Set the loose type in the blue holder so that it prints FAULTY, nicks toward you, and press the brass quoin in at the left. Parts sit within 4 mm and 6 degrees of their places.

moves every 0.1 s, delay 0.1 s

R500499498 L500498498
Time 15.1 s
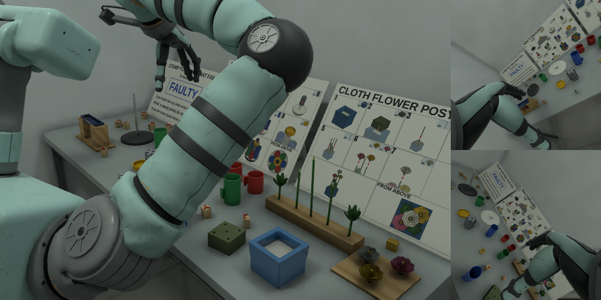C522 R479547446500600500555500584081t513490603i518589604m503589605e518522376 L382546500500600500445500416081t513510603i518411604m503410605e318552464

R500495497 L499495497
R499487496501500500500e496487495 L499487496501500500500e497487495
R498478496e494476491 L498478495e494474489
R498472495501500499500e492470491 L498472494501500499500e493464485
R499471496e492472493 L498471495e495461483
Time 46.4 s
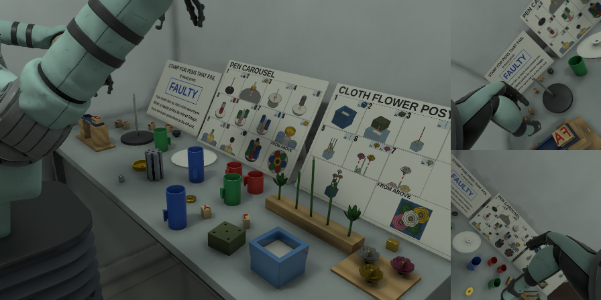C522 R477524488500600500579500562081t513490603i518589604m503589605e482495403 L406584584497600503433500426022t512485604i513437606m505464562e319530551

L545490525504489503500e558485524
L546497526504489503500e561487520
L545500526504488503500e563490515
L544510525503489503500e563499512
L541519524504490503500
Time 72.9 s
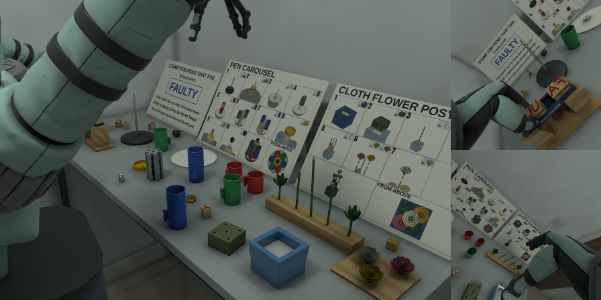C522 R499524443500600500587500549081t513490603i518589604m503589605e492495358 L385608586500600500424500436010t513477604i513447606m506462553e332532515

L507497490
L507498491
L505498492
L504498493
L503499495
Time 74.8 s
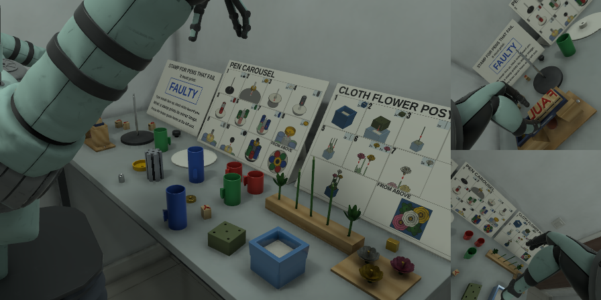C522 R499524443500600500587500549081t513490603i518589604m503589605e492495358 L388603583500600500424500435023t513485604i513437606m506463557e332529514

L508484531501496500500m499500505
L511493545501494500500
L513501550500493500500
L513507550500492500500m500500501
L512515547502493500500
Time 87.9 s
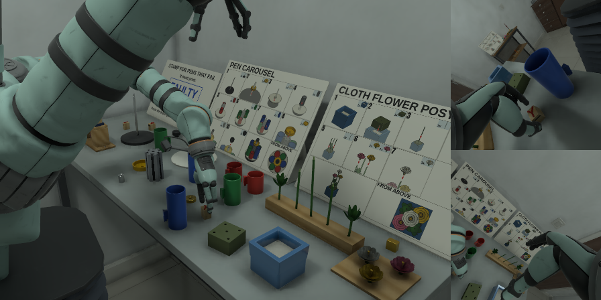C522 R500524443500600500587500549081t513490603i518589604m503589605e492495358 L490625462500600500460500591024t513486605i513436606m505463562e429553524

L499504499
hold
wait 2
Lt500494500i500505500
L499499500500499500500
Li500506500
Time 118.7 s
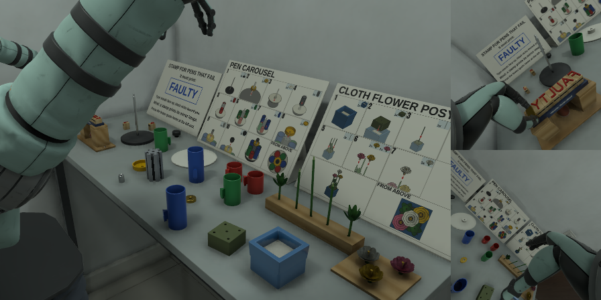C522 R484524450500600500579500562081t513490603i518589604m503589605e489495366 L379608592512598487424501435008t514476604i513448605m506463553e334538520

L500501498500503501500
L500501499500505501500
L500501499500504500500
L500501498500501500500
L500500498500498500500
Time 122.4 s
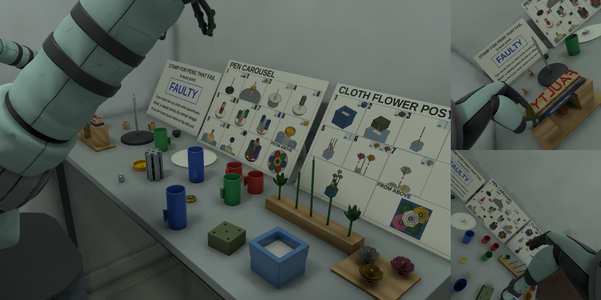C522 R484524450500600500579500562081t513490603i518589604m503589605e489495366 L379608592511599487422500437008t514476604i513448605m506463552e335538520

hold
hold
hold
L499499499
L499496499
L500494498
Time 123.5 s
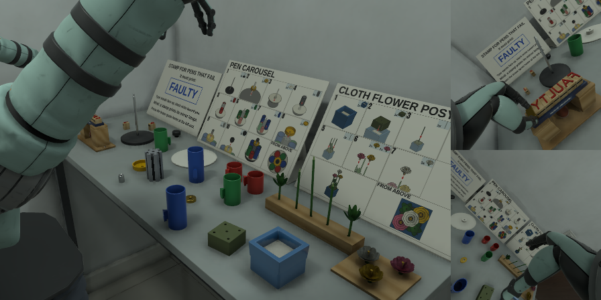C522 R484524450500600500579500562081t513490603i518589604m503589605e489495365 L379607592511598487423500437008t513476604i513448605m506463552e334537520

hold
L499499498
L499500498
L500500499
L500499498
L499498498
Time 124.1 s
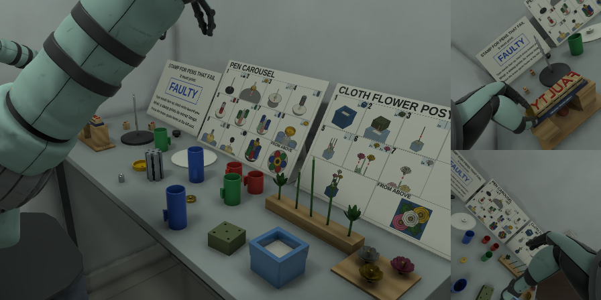C522 R484524450500600500579500562081t513490603i518589604m503589605e489495366 L379608592511598487423500436008t512476604i513448605m506463552e334538520

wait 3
Lt501479492i504522490
Lt500493498i501508498
Lt500501500i500499500
Lt500501500i499499500
L500498498t500502500i500499500
Lt500502500i500499500
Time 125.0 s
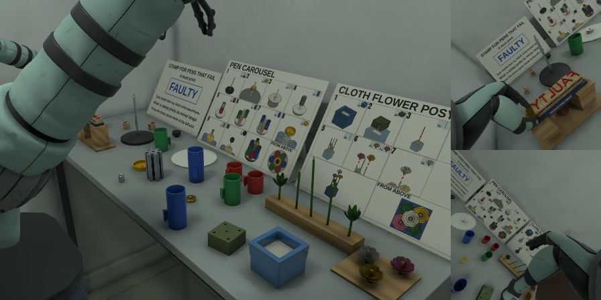C522 R484524450500600500579500562081t513490603i518589604m503589605e489495365 L379608592511598487423500437012t513478604i513445606m506463552e334538520

Lt500505500i500495500m500500502
L500497498t500510500i500488499m500501505
L500492498t500511500i500487499m500502506
L500485499t500508500m500501506
L500474498i500496500m500500505
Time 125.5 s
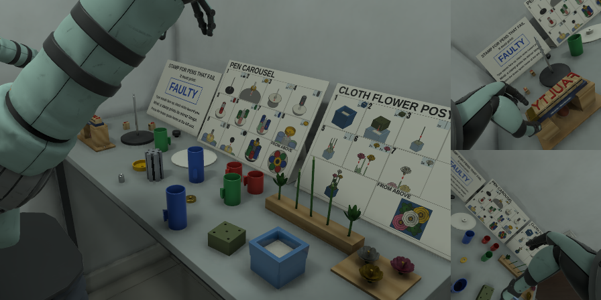C522 R484524450500600500579500562081t513490603i518589604m503589605e490495366 L379605592511598487423500437028t513489604i513432605m506464558e333537520

L500465498m500499504
L500454498501500501500
L501448498503500503500
L501451498505500504500
L500460498506500506500
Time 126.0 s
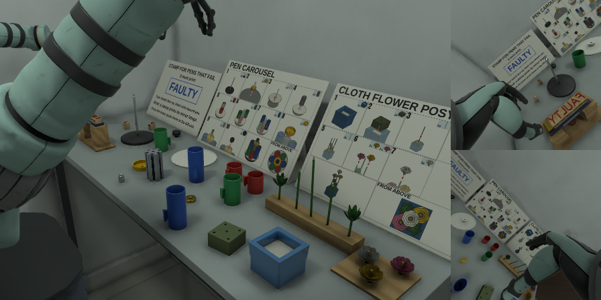C522 R484524450500600500579500562081t513490603i518589604m503589605e489495366 L379582592508599491423500436031t513490604i513431605m506463562e328532515

L500475497507500506500
L501487497507500505500
L501494498504500503500
hold
hold
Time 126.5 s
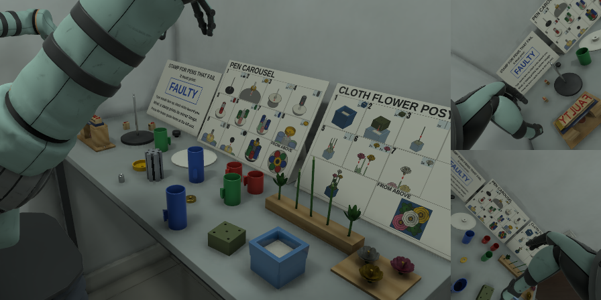C522 R484524450500600500579500562081t513490603i518589604m503589605e489495366 L379575592500600500423500436031t513490604i513431605m506463562e326531514

hold
hold
hold
hold
hold
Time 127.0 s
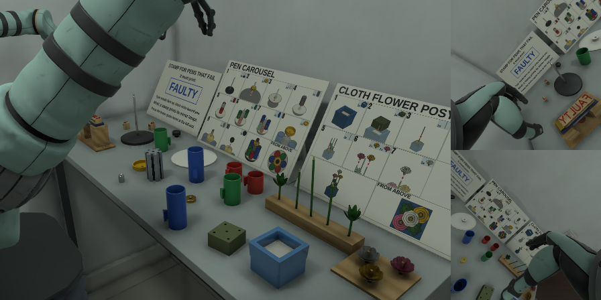C522 R484524450500600500579500562081t513490603i518589604m503589605e489495366 L379575592500600500423500436031t513490604i513431605m506463562e326531514

hold
hold
hold
hold
hold
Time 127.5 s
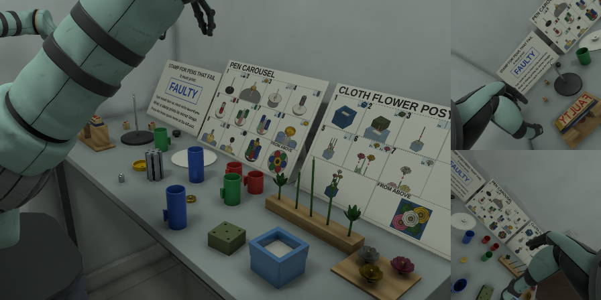C522 R484524450500600500579500562081t513490603i518589604m503589605e489495366 L379576592500600500423500436031t513490604i513431605m506463562e326531514

done
